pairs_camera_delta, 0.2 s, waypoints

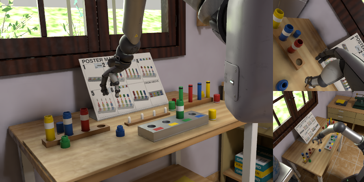R -93 9 960, 4 98 20, -72 -11 69, 50, tips 12 8 105, 20 70 105, 5 71 105, -8 34 55. Base. Camera 365, -4 -98 -21

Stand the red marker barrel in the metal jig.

position x=-53 y=+4 z=-4 rotation rx=+0.3 ry=-2.0 rz=-0.2 grip=+1 thumb thumb_x=+0 thumb_y=+0 thumb_z=+0 index index_x=+0 index_y=+0 index_z=+0 middle middle_x=+0 middle_y=+0 middle_z=+0 ring ring_x=+0 ring_y=+0 ring_z=+0 | base forward=+0 left=+0 turn_left=+0.0
